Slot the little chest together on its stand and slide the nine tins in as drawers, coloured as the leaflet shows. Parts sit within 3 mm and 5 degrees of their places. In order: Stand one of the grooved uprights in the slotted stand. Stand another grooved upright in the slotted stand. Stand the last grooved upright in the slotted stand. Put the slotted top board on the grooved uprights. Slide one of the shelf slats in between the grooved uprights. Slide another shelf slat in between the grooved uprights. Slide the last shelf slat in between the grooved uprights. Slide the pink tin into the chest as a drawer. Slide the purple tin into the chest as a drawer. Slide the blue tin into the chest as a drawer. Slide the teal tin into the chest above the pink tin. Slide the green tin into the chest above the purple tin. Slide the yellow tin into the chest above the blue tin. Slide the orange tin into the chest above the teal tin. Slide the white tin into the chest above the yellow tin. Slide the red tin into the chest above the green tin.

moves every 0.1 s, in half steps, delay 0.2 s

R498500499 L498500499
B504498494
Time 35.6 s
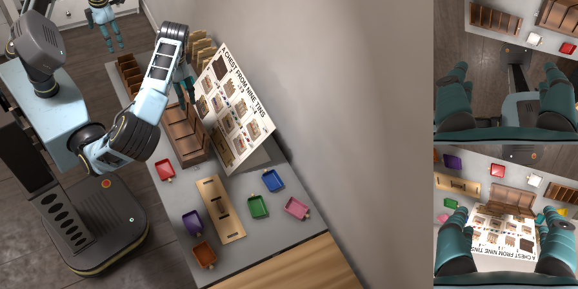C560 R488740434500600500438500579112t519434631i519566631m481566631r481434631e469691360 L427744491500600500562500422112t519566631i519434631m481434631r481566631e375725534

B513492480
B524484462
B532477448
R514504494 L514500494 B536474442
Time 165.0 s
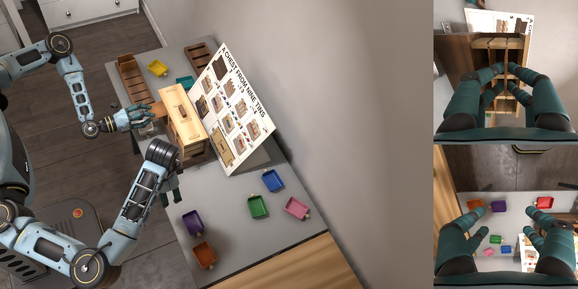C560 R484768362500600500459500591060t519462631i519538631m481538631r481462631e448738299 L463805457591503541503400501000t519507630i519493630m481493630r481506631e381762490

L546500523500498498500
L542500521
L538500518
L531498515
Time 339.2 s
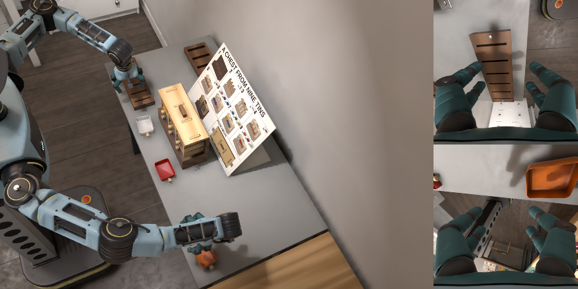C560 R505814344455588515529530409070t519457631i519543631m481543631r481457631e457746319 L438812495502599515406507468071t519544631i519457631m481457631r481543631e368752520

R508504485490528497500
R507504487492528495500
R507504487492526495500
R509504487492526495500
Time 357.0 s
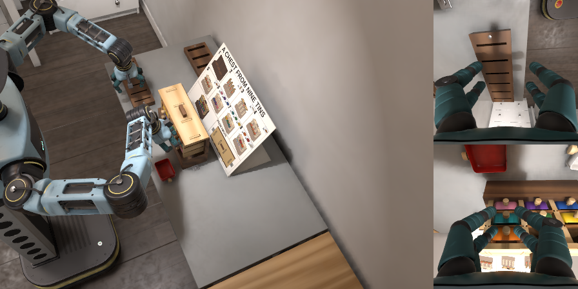C560 R484802426541589518458500591026t519478631i519521631m481521631r481479631e461732342 L438812496502599515406507468071t519544631i519457631m481457631r481543631e368752520

Rm500501500
hold
hold
R489498493e498494500
R477498487e497490492 L500500496
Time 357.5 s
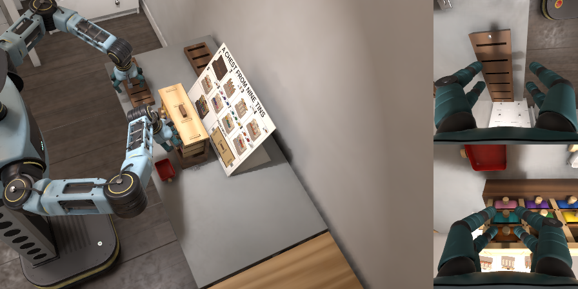C560 R485803427541589519458500591026t519478631i519521631m481521631r481479631e461732343 L438812496502599515406507468071t519544631i519457631m481457631r481543631e368752520

R469498485500498500500 L504502482
R470498481500494500500t500494500i500506500m500506500r500494500 L508506463
R475502473496482502500t500482500i500518500m500518500r500482500 L520512430
R480506462494466503500t500479500i500522500m500521500r500479500 L531520403
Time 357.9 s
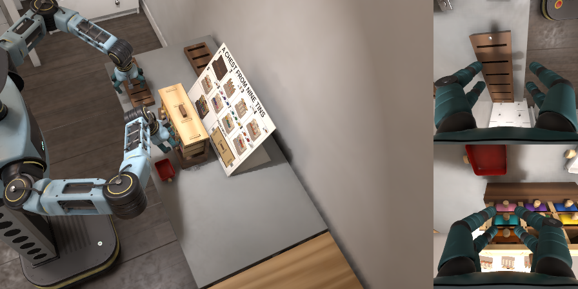C560 R482802425541589519458500591027t519478631i519521631m481522631r481478631e461731342 L439813494502599515406507468071t519544631i519457631m481457631r481543631e369752520

R491510453487448505500i500517500 L543526380
R502514446485434504500 L550528371e600518434
R508516443483426506500 L553528369e599516424
R512516441483424506500 L552528375e594516416
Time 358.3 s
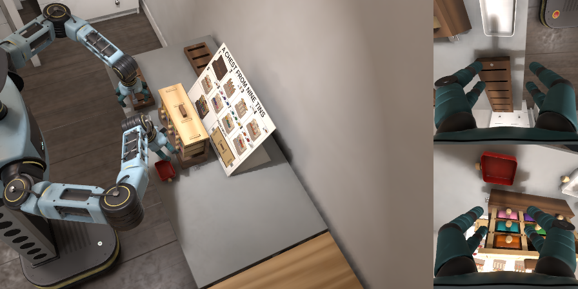C560 R479804419535591523439504579068t519457631i519541631m481541631r481459631e460732334 L445817478501599516406507468071t519544631i519457631m481457631r481543631e380754515

R512516443483422506500 L548526391
R514516445483422506500 L540522408
R512516445481420506500e489512471 L527516437
R512516445481420506500 L516508462
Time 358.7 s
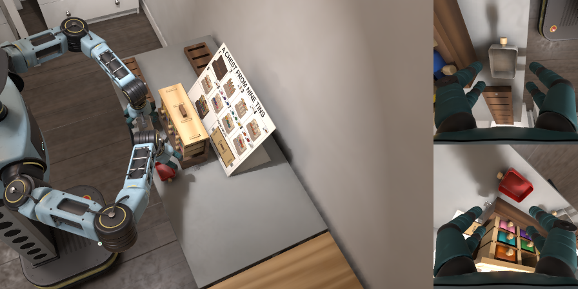C560 R482807409521594527411507544071t519456631i519543631m481543631r481457631e457735323 L454821458501599516406506468071t519544631i519457631m481457631r481543631e396757502

R512514447481420506500 L506504483
R512514449483424506500 L501500494
R509512453483430506500
R508512461485440504500
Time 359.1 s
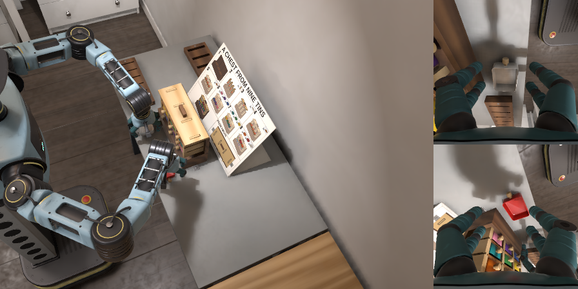C560 R484810399505597523400506498071t519456631i519543631m481543631r481457631e456737318 L458823451502599516406507468071t519544631i519457631m481457631r481543631e401759495

R505510468490452503500
R502506478492466501500
R502504484494476501500
R501502490496484502500
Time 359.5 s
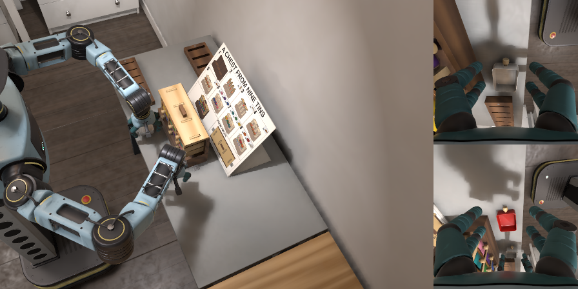C560 R486812393496599516407502464071t519456631i519543631m481543631r481457631e456740317 L458823451502599515406507468071t519544631i519457631m481457631r481543631e401759495

hold
hold
hold
hold
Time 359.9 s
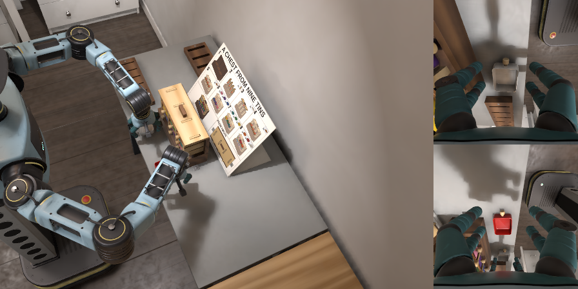C560 R486813391493599513410500456071t519456631i519543631m481543631r481457631e456740317 L458823451502599515406507468071t519544631i519457631m481457631r481543631e401759495

hold
R496498502
R496498504
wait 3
L498508500
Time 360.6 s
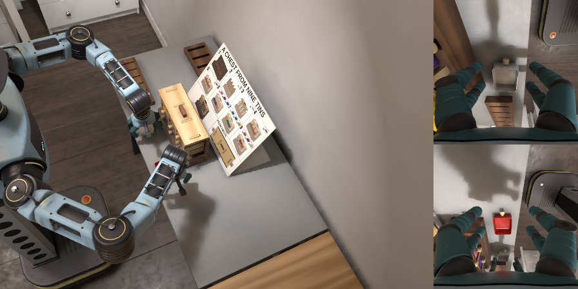C560 R486813391494599513410500456071t519456631i519543631m481543631r481457631e456740317 L458823451502599515406507468071t519544631i519457631m481457631r481543631e401759495

L500520502
L500536502
L502544502
L500546502
L500542502t500495500i500506500m500505500r500494500
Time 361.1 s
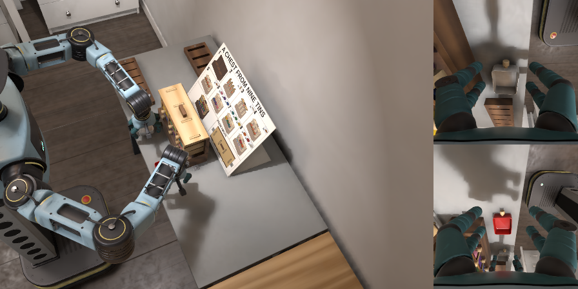C560 R486813391494599513410500456071t519456631i519543631m481543631r481457631e456740317 L458826451502599515406507468071t519544631i519457631m481457631r481543631e402760495

L500530502t500489500i500512500m500511500r500488500
L500520500t500489500i500512500m500511500
L498510502t500497500i500505500m500505500r500495500
Lt500491498i500516497m500516497r500483497
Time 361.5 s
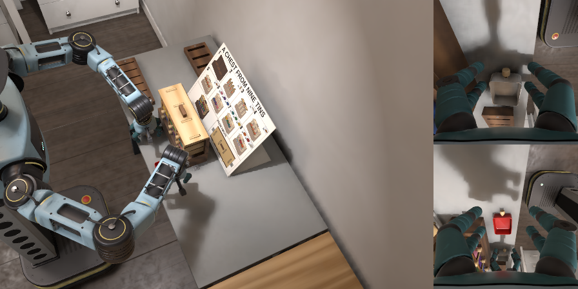C560 R486813391494599513410500456071t519456631i519543631m481543631r481457631e456740317 L458833451502599515406507468066t519541631i519459631m481459631r481541631e402764493

L498502502t500483496i500527492m500529492r500470492
Lt500481494i500529490m500534489r500466489
Lt500505501i500490502m500505500r500496500
Lm500505500
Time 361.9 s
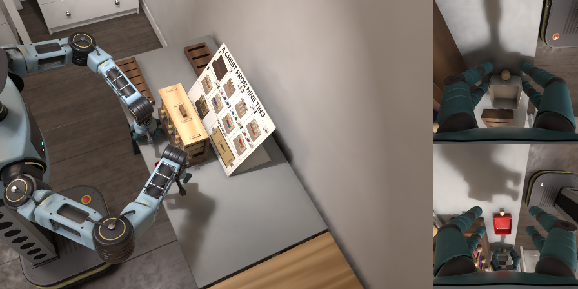C560 R486813391494599513410500456071t519456631i519543631m481543631r481457631e456740317 L459835451502599515406507468040t519530630i519474630m481465631r481534631e402764493

L498496502m500506500r500495500
L498492500t500504501m500508500r500493500
L496484500m500509500r500492500
L496474500m500509499
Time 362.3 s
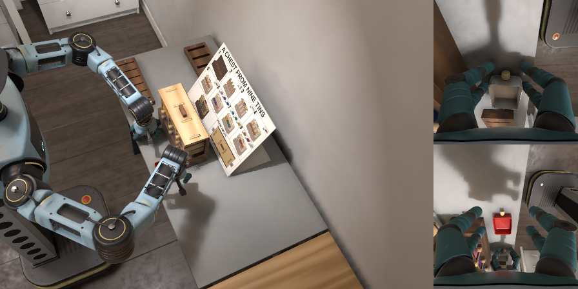C560 R486813391494599513410500456071t519456631i519543631m481543631r481457631e456740317 L459835451502599515406507468041t519530630i519473630m481464631r481535631e402764493

L494462499m500510499r500490499
L494454499m500511498e501474506
Re501490506 L494456499r500488498
L496464500m500512498r500487498
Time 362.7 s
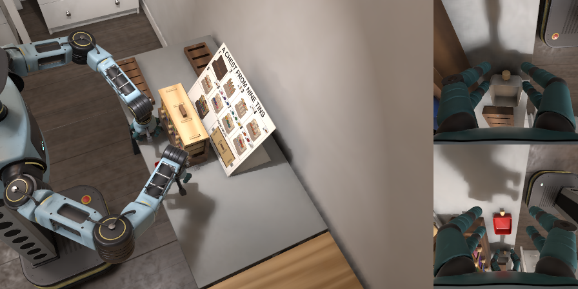C560 R486813391494599513410500456071t519456631i519543631m481543631r481457631e456740317 L458831451502599515406507468045t519531631i519469631m481465632r481535632e401763494

L496478502m500513498
Lr500486498
Lm500514497r500485497
Lm500515497r500484497
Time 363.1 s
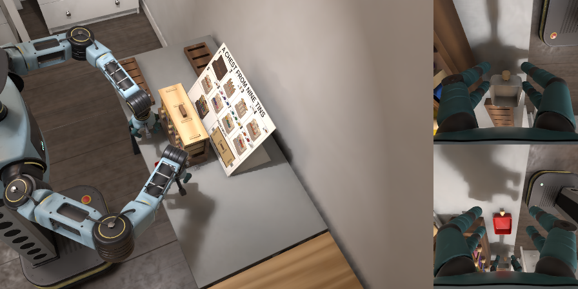C560 R486813391494599513410500456071t519456631i519543631m481543631r481457631e456739318 L458825451502599515406507468045t519531631i519469631m481466632r481535632e402759495

Lr500483497
Lm500516497
L496496500500506500500m500517497r500482496
L492488499502516500500m500518496
L486476496502532500500r500481496
L481462494502550500500m500519496r500480496
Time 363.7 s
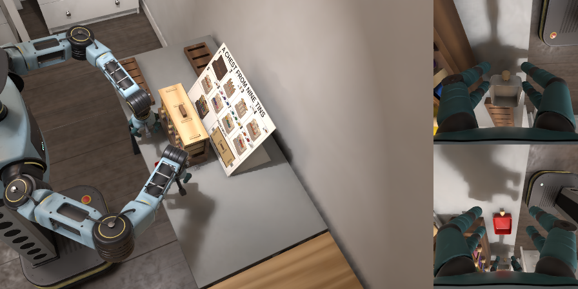C560 R486813391494599513410500456071t519456631i519543631m481543631r481457631e456739318 L458824451502599515405507468045t519531631i519469631m481466631r481535632e401759495

L475450493502564500500m500520496
L471444493504574500500m500521496r500479495
L469440493504578500500r500478495
L469440491504582500500m500522495e483462524
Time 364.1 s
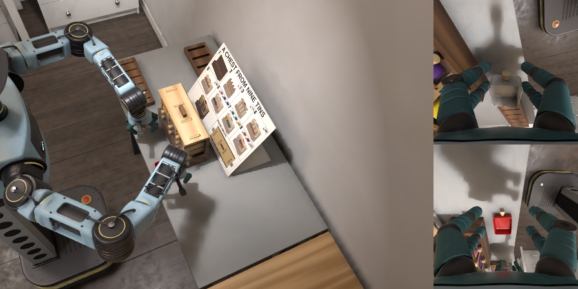C560 R486813391493599513410500456071t519456631i519543631m481543631r481457631e456739318 L455819450506599515400507493045t519531631i519469631m481466631r481534631e400756497

L471440491504582500500m500523495r500477495
L472442495504582500500r500476494
L482446500504580500500m500524495
L495454510504576502500m500525494r500475494
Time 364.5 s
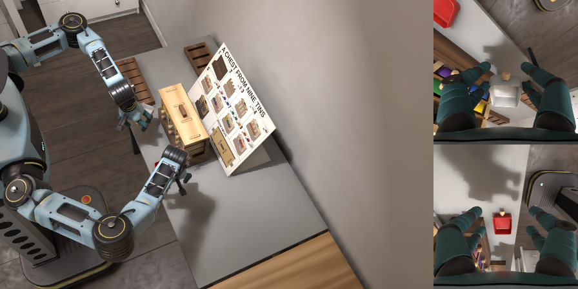C560 R486813391493599513410500456071t519456631i519543631m481543631r481457631e456739318 L451809448514598513409507540045t519531631i519469631m481466631r481534631e397750502

L508464517504568502500
L516476520502556500500m500526494r500474493
L518484518502542500500m500527494r500473493
L514490516502532500500
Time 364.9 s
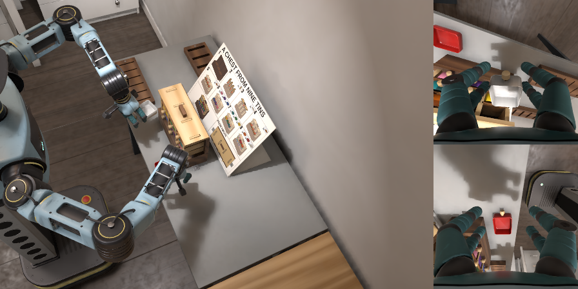C560 R486812391494599513410500456071t519456631i519543631m481543631r481457631e456739318 L449801449518598509432506573045t519531631i519469631m481466631r481534631e393747505

L511492511502522500500m500528493r500472493
L507494509500514500500
L504496504500508498500m500529492r500471492
Lm500530492r500470492
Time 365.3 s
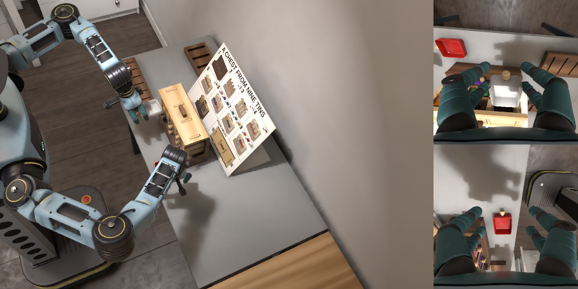C560 R486813391494599513410500456071t519456631i519543631m481543631r481457631e456739318 L452799452519598505454504589045t519531631i519469631m481466631r481534631e391746507

hold
Lm500531491r500469491
L498498502500500500500
Lm500532491r500468491
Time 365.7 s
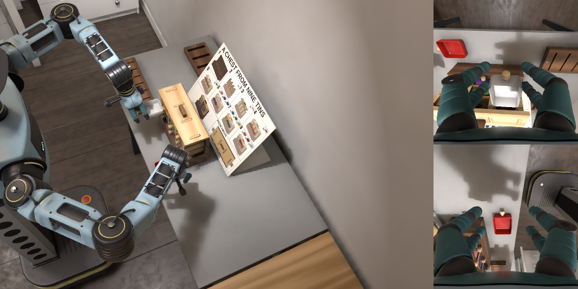C560 R486813391494599513410500456071t519456631i519543631m481543631r481457631e456739318 L453798452520598504457505590045t519531631i519469631m481466631r481534631e391746507

Lr500467490
Lm500533490
Lm500534490r500466490
L500500500
L502500502m500535489r500465489
L508502505500500498500
L511502507m500536488r500464488
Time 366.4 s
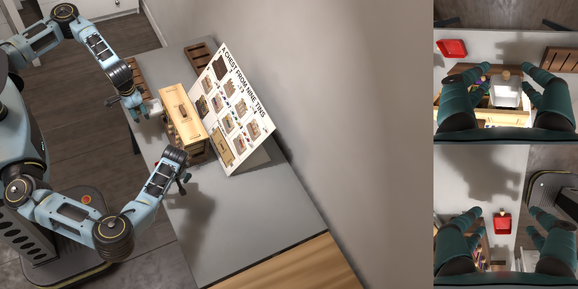C560 R486813391494599513410500456071t519456631i519543631m481543631r481457631e456739318 L453798453519598504457505590045t519531631i519469631m481466631r481534631e391746507

L517502510
L521500512500500498500m500537488r500463488e502496498
L529498513
R498498500 L534498516m500538487r500462487
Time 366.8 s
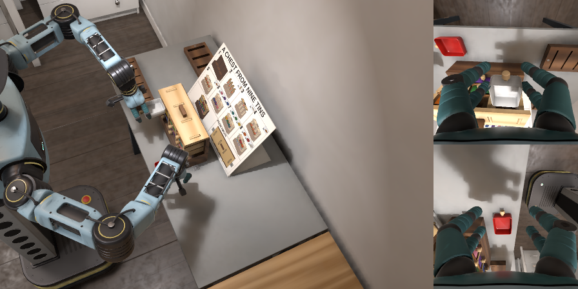C560 R486813391494599513410500456071t519456631i519543631m481543631r481457631e456739318 L455799454520598504457505590045t519531631i519469631m481466631r481534631e392747507

L538500518
L540500518m500539486r500461486
L536500518500500498500
L531500515500500496500m500540485
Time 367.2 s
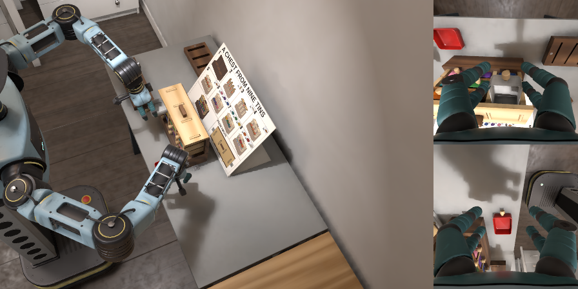C560 R486812391494599513410500456071t519456631i519543631m481543631r481457631e456739318 L461799456520598504457505590045t519531631i519469631m481466631r481534631e393746505

L521502510r500460485
L513502507500500496500m500541485
Lr500459484
Lm500542484
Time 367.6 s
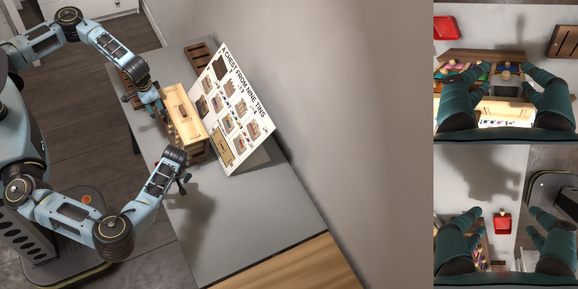C560 R486812391494599513410500456071t519456631i519543631m481543631r481457631e456739318 L467799459521598504458505590045t519531631i519469631m481466631r481534631e395747504

Lr500458484
hold
hold
Lt500513500i500487500m500531491r500470491
Lt500522500i500478500m500520497r500480497
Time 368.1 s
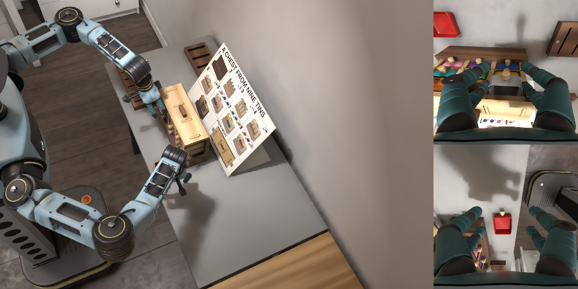C560 R486812391494599513410500456071t519456631i519543631m481543631r481457631e456739318 L468799460522597505458505590045t519531631i519469631m481466631r481534631e395747504

Lt500520500i500480500m500517499r500483499
Lm500513500r500487500
Lm500510500r500490500
Lt500501500m500507500r500493500
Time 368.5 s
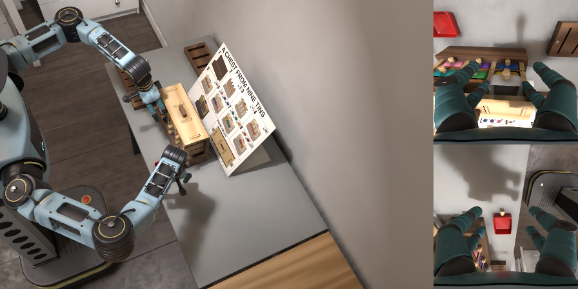C560 R486812391494599513410500456071t519456631i519543631m481543631r481457631e456739318 L468799459522597505458505590081t519549631i519452631m481466632r481534632e395747504

Lm500503500r500497500
Lm500499500r500500501
Lm500497500r500503500
Lm500494500r500506500
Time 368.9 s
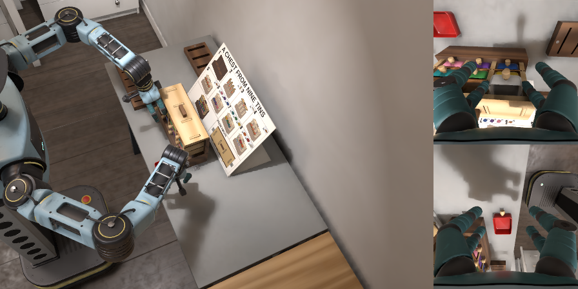C560 R486812391494599513410500456071t519456631i519543631m481543631r481457631e456739318 L468799459522597505458505590090t519553631i519447631m481464633r481535633e395747504

Lm500491499r500509499
Lm500487498r500513498
Lm500488498r500512498
hold
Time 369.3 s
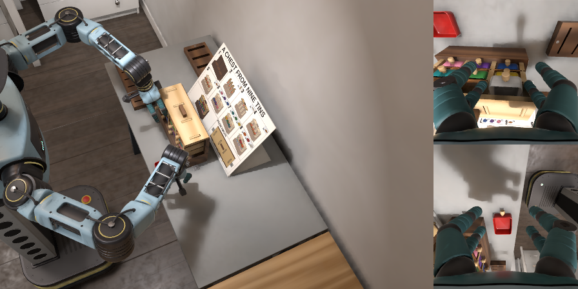C560 R486812391494599513410500456071t519456631i519543631m481543631r481457631e456739318 L468799460522597505458505590090t519553631i519447631m481458633r481542633e395747504

L492498497
L485498494
L473498491
L465498488m500499500r500501500
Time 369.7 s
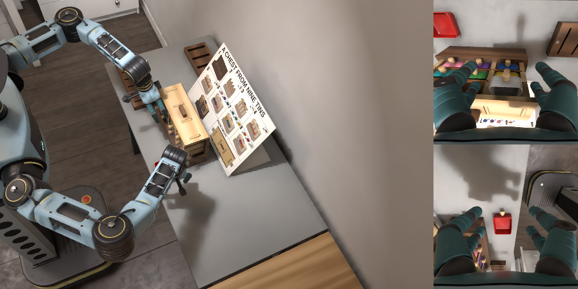C560 R486812391494599513410500456071t519456631i519543631m481543631r481457631e456739318 L468799459522597505458505590090t519553631i519447631m481448631r481552631e395747504

L467500488502500496500t500488500i500512500m500512500r500488500
L477504491507500493500
L489508495512500485500t500489500i500512500m500512500r500489500
L494510497514502481500t500488500i500512500m500512500r500489500e496492504
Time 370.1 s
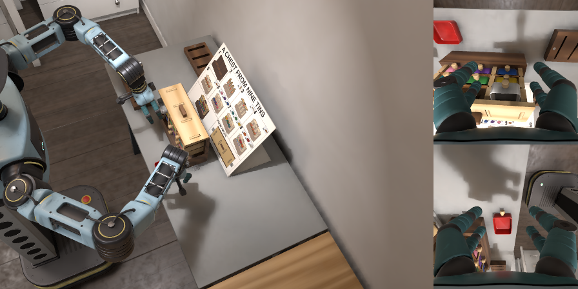C560 R486812391494599513410500456071t519456631i519543631m481543631r481457631e456739318 L463799457523597505458505590078t519547631i519452631m481453631r481547631e393747505

L496512500517500478500t500488500i500512500m500512500r500488500
L496512500517500476500t500488500i500512500m500512500r500488500
L496510500514500479500t500488500i500512500m500512500r500488500
L498506500510500485500t500497499i500504499m500504499r500496499
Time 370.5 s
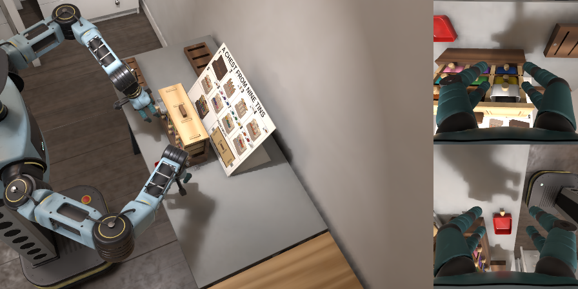C560 R486813391494599513410500456071t519456631i519543631m481543631r481457631e456739318 L462801457532594513458502591053t519534631i519465631m481465631r481536631e392746506

L500504502t500489497i500517496m500517496r500483496
L500502502502500496500t500497499i500505499m500504499r500495499
L500500502t500488497i500517495m500516495r500483495
L502498502t500503501i500498501m500497501r500502501
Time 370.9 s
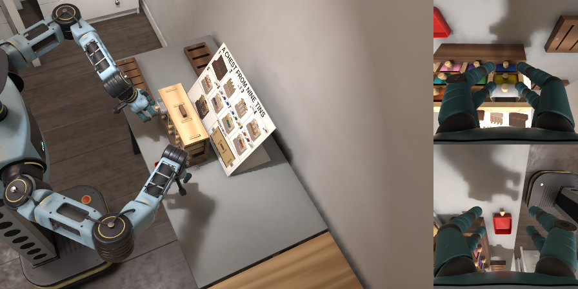C560 R486812391494599513410500456071t519456631i519543631m481543631r481457631e456739318 L463802457541589519458500591026t519521630i519479630m481480630r481521630e392746506

L506498505t500496499i500508498m500508498r500492498
L511498505t500505502i500493503m500493503r500507503
L515498508
L521498510
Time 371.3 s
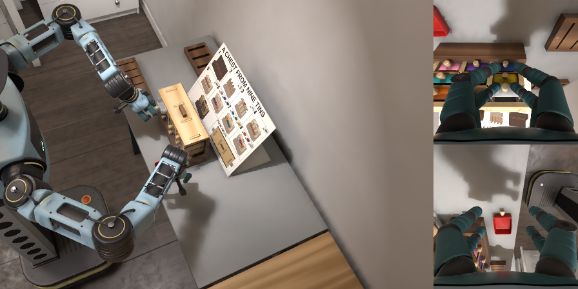C560 R486812391494599513410500456071t519456631i519543631m481543631r481457631e456739318 L463802458542589520458500591018t519519629i519484629m481484629r481516629e392746506

L523498513m500497501
L523500511
L517500510
L511500507
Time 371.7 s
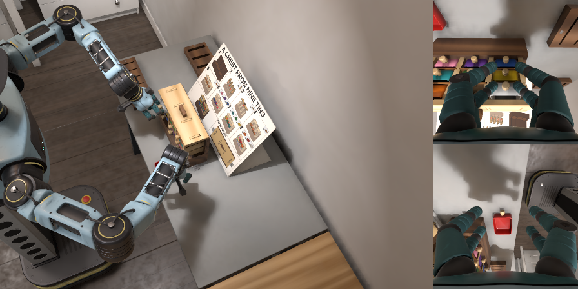C560 R486812391494599513410500456071t519456631i519543631m481543631r481457631e456739318 L467802459541589519458500591026t519522631i519479631m481479631r481521631e393747505

L506498505
hold
hold
hold
